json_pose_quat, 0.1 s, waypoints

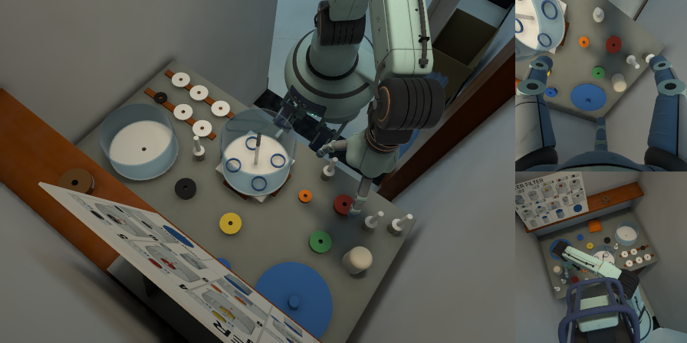R 365 275 254, 0 0 -100, 0 100 0, 142, tips 0 -82 147, 71 41 147, -71 41 147. Base. Camera 745 273 916, -36 -22 -91, -62 79 6
{"arm": {"position": [0.365, 0.275, 0.254], "rotation": [0.000, 0.000, 1.000, 0.000], "gripper": 0.142, "thumb": [0.000, -0.082, 0.147], "index": [0.071, 0.041, 0.147], "middle": [-0.071, 0.041, 0.147]}, "base": [0.000, 0.000, 0.000]}

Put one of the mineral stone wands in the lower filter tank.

{"base": [0.006, 0.015, 0.000]}
